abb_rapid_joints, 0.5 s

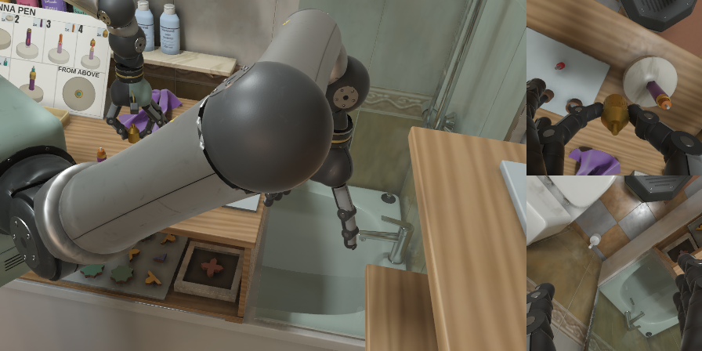R joints -6 133 20 120 -74 42 46, 407 -378 327, 0 0 -100, 0 100 0, 126, tips 0 -75 145, 23 74 147, 0 74 147, -23 74 147. L joints 123 37 -118 119 -71 18 133, 463 177 178, 0 0 -100, -81 59 0, 21, tips 0 21 144, 23 -78 145, 0 -18 146, -23 -78 145. Torso joints 781. Base. Camera -133 -687 863, 63 49 -61, 67 -74 10
T_ROB_R: MoveAbsJ [-5.8,133.0,19.7,119.6,-74.0,41.6,45.8], vmax, fine, tool0;
T_ROB_R: g_MoveTo 126.1;
T_ROB_R: Set_thumb [0.0,-75.3,145.1];
T_ROB_R: Set_index [23.0,73.6,146.7];
T_ROB_R: Set_middle [0.0,73.6,146.7];
T_ROB_R: Set_ring [-23.0,73.6,146.7];
T_ROB_L: MoveAbsJ [122.8,37.1,-118.1,119.4,-71.0,18.5,133.3], vmax, fine, tool0;
T_ROB_L: g_MoveTo 21.1;
T_ROB_L: Set_thumb [0.0,21.2,144.4];
T_ROB_L: Set_index [23.0,-77.7,144.9];
T_ROB_L: Set_middle [0.0,-17.6,146.1];
T_ROB_L: Set_ring [-23.0,-78.0,145.3];
Set_torso [780.6];
Set_base [0.0,0.0,0.0];

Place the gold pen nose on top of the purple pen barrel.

T_ROB_R: MoveAbsJ [-5.8,133.1,19.7,119.5,-74.0,41.7,45.8], vmax, fine, tool0;
T_ROB_L: MoveAbsJ [125.1,47.1,-119.2,129.1,-73.6,16.2,151.0], vmax, fine, tool0;
T_ROB_L: g_MoveTo 6.2;
T_ROB_L: Set_thumb [0.0,5.2,138.8];
T_ROB_L: Set_index [23.0,-77.8,144.8];
T_ROB_L: Set_middle [0.0,4.7,136.6];
T_ROB_L: Set_ring [-23.0,-77.7,145.4];
Set_base [-0.1,0.0,0.0];
